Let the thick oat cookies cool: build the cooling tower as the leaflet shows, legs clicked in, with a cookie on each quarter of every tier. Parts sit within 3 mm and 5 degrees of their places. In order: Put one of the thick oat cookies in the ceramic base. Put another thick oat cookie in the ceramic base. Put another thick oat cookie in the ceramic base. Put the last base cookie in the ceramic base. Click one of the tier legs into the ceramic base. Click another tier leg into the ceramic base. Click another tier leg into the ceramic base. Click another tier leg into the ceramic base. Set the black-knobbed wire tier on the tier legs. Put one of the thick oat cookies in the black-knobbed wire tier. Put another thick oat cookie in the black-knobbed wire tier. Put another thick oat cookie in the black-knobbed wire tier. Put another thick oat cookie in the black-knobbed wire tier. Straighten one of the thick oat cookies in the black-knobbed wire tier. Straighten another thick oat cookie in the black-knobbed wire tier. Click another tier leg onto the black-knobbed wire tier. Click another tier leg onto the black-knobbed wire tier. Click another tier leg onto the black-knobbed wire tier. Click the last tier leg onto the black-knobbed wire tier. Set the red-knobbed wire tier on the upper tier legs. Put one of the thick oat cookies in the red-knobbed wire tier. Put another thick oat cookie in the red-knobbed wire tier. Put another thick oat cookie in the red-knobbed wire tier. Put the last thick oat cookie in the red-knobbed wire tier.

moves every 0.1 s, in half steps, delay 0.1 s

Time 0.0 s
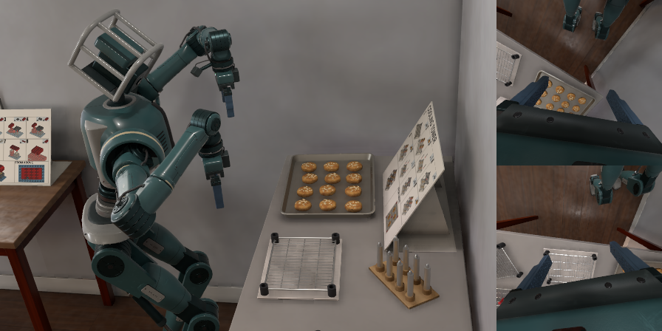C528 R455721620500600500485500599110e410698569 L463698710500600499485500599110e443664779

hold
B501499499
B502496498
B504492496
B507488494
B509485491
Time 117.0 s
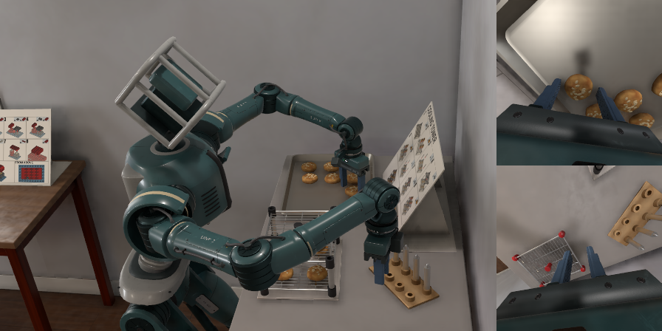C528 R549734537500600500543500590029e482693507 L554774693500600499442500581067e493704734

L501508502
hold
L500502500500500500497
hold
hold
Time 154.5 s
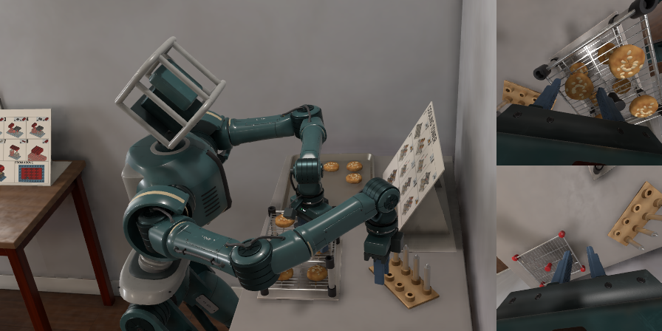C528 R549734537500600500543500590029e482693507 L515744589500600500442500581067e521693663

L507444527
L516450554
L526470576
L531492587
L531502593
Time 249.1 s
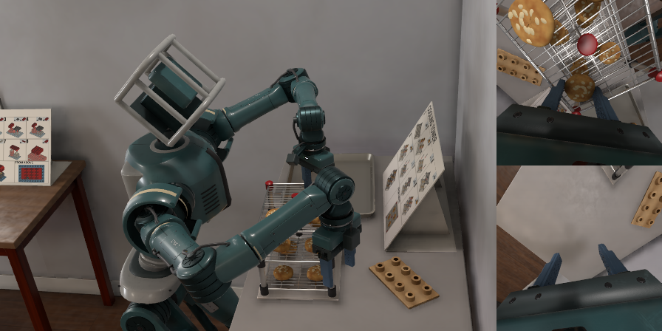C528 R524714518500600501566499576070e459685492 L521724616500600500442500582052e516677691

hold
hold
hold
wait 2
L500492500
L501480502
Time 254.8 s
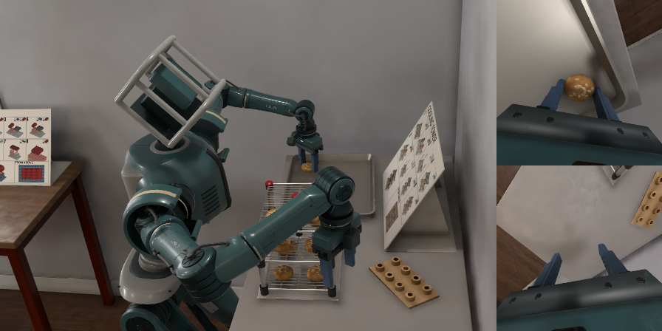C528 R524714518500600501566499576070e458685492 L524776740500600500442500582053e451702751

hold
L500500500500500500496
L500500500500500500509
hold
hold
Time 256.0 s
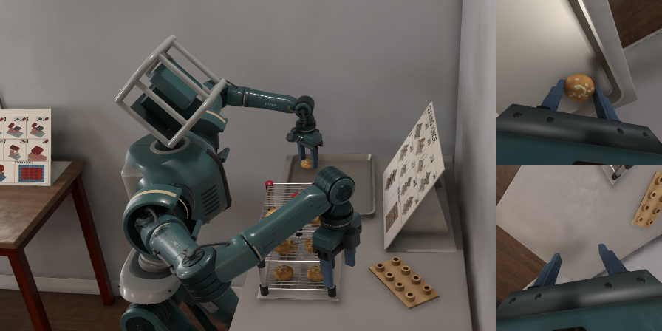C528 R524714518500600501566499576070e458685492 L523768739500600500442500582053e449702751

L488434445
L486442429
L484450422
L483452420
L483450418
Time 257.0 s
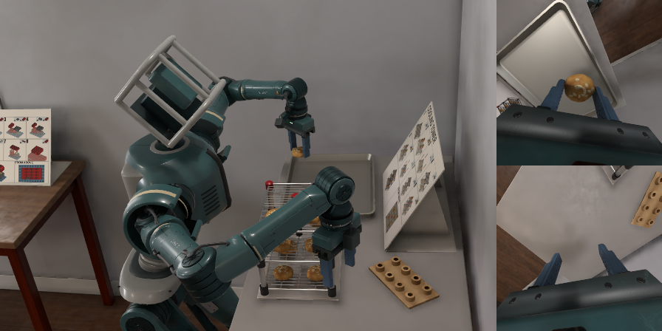C528 R524714518500600501566499576070e458685492 L515738700500600500442500582053e463700749

L485456419
L483454418e570476474
L483452420
L485452417
L485454417
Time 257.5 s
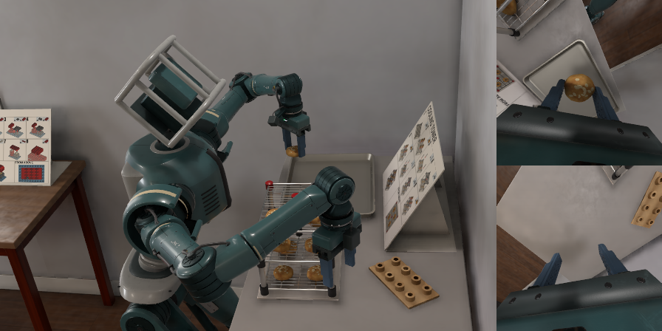C528 R524714518500600501566499576070e458684492 L510725678500600500442500582053e483694740

L484456415
L485462413e567456439
L484472413
L479478412
L477488411
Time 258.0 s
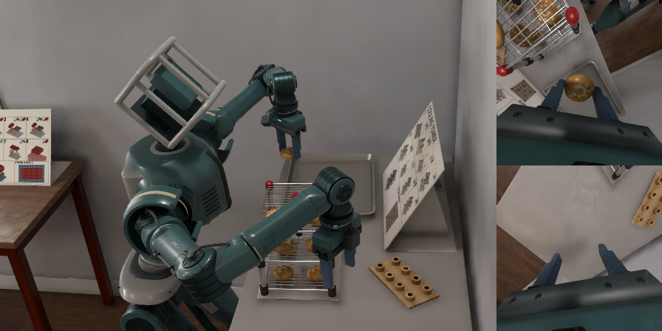C528 R524714518500600501566499576070e459685492 L505715654500600500442500582053e501682722

L479498410
L481502410e541468419
L482502414
L484504424
L487508435
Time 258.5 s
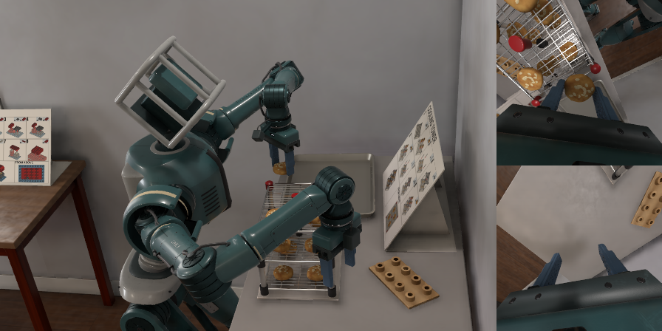C528 R524714518500600501566499576070e459685492 L499714630500600500442500582053e512675700

L492518453
L496528468
L500532484
L500530494
L500520500
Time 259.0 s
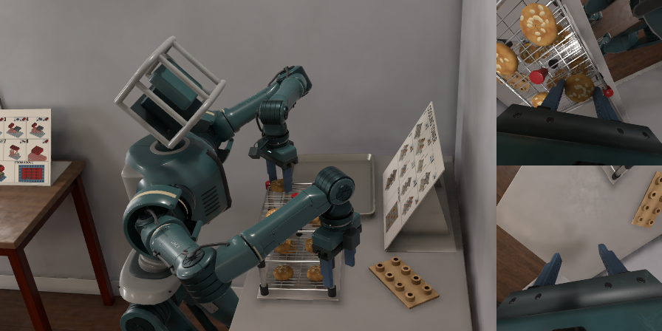C528 R524714518500600501566499576070e459685492 L498721620500600500442500582053e516676692

L500512500
hold
hold
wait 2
L502500501
L504502501
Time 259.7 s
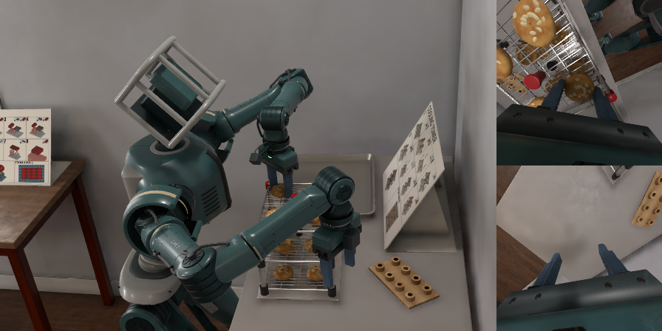C528 R524714518500600501566499576070e459685492 L498723620500600500442500582053e516677692

L502504501
L500504500
L500504500
L500504500
L500506500
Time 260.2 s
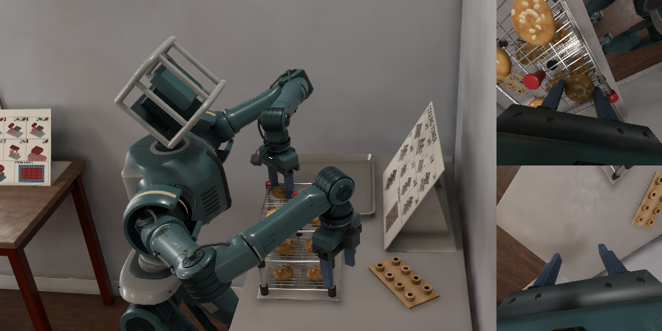C528 R524714518500600501566499576070e459685492 L498724620500600500442500582053e516678692

L499506498
L500500500
hold
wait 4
L500500500500500500515
hold
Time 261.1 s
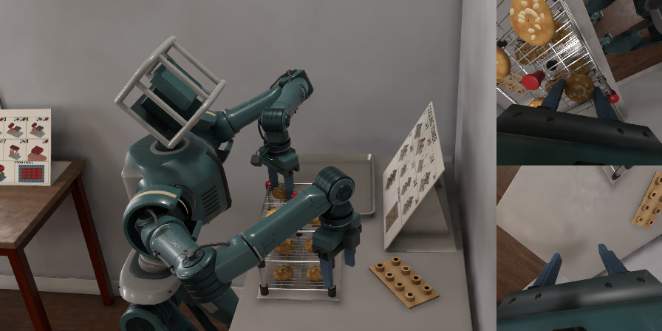C528 R524714518500600501566499575070e459685492 L498724620500600500442500582054e516678692

hold
hold
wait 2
L500494500
L500486500
L499472498
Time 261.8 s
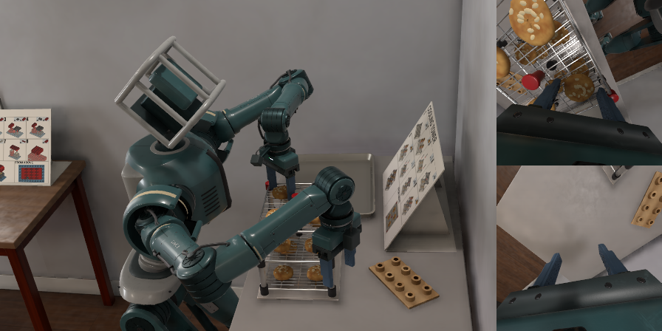C528 R524714518500600501566499576070e459685492 L498723620500600500442500582068e516678692

L498458501
L499446513
L503442528
L512460553
L520482575500500500503e471502578
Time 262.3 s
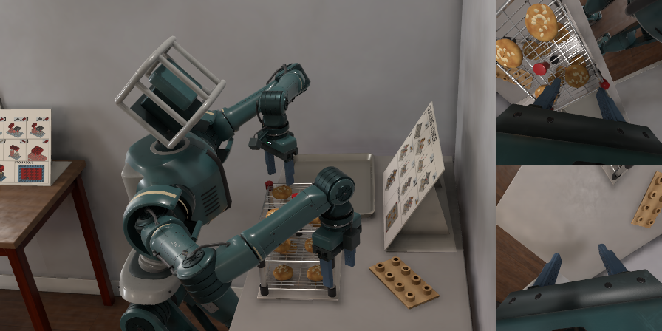C528 R524714518500600501566499576070e459685492 L499711624500600499442501582068e513674698

L525496587
L525498589500500500506e456514586
L523500589
L521498590502500499505e452522577
L523500589e442516571
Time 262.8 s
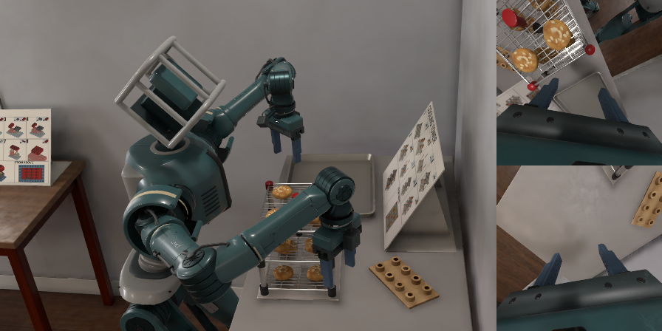C528 R524714518500600501566499575070e458685492 L506709648500600499442501582080e501678722

L523500587502500499504
L521498588
L521498590500500500504e447528551
L521500581
L519500572
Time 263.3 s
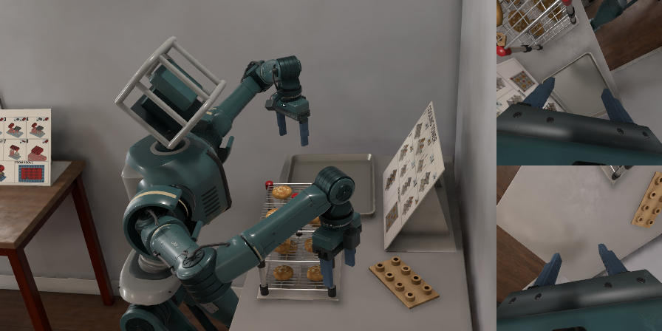C528 R524714518500600501566499576070e458684492 L512709673500600499442501582089e485686737

L515500556
L512500545e471506516
L508500531
L505498519502498499504
hold
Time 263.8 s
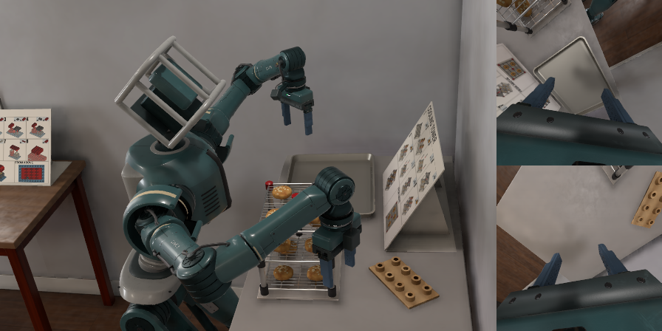C528 R524714518500600501566499576070e459685492 L515709685500600499442501582089e479689742

L502500501500500500497
hold
hold
hold
hold
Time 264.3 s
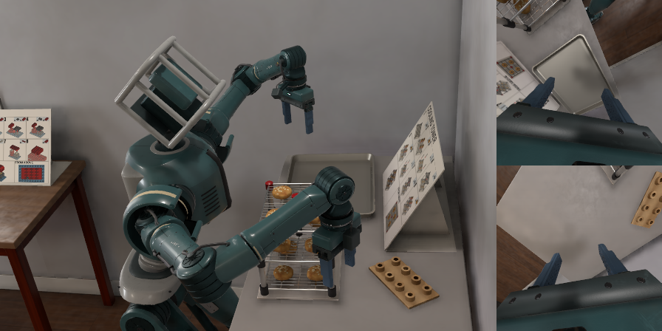C528 R524714518500600501566499576070e459685492 L515709686500600499442501581089e479689742

hold
hold
hold
hold
hold
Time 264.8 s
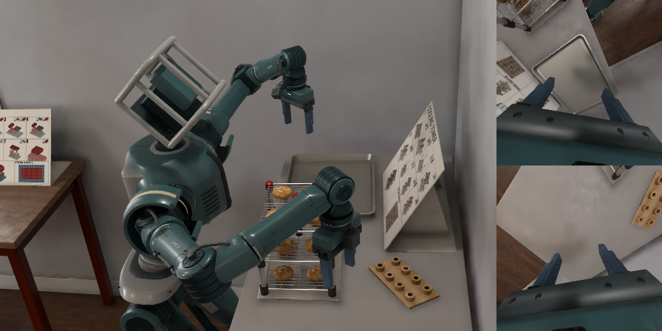C528 R524714518500600501566499576070e459685492 L515709686500600499442501581089e479689742

hold
hold
hold
hold
hold
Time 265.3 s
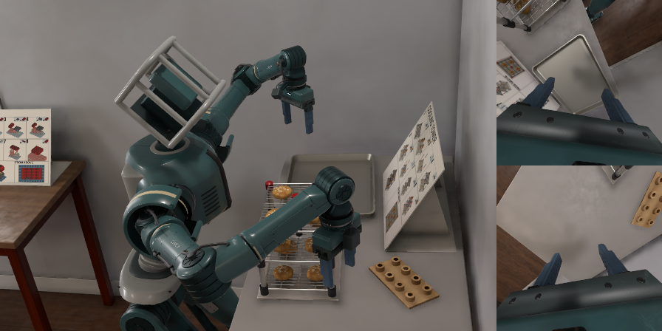C528 R524714518500600501566499576070e459685492 L515709686500600499442501581089e479689742

done
